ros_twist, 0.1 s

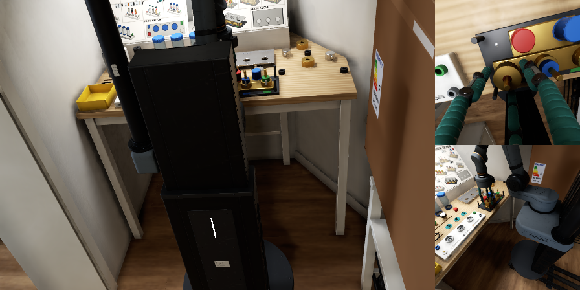R 455 -1 881, 0 0 -100, 50 -86 0, 62. Base. Camera -930 -234 1632, 78 18 -60, 11 -98 -15

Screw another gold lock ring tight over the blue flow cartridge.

twist: {linear: {x: -0.002, y: -0.005, z: 0.045}, angular: {x: 0.00, y: 0.00, z: 0.00}}
gripper: {position: 0.062}
cmd_vel: {linear: {x: 0.000, y: 0.000}, angular: {z: 0.00}}
